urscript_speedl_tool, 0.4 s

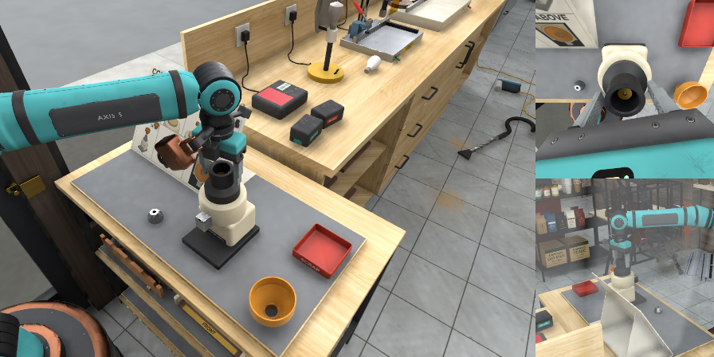R -86 564 606, 0 100 0, 91 0 -43, 76. Camera 807, 3 69 73, 100 -4 0

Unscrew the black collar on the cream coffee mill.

speedl(in_tool([0.001, 0.000, 0.002, 0.00, 0.00, 0.00]), a=5)
rq_move(136)
